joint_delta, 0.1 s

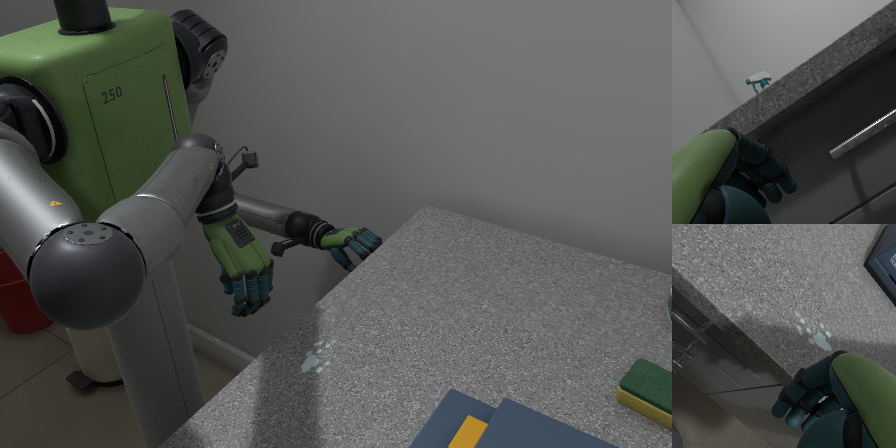R joints 87 26 -102 139 63 -99 119, 302 -69 961, -29 -7 -96, 95 -13 -28, 26, tips 15 26 124, 21 67 125, 4 67 125, -12 68 121, -27 70 109. L joints -32 2 20 99 130 -44 -121, 370 273 782, 79 -27 -55, -54 14 -83, 26, tips 15 -26 124, 21 -67 125, 4 -67 125, -13 -68 122, -28 -70 109. Camera 772 -654 1536, -39 76 -53, 90 43 -5

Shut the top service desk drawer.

done
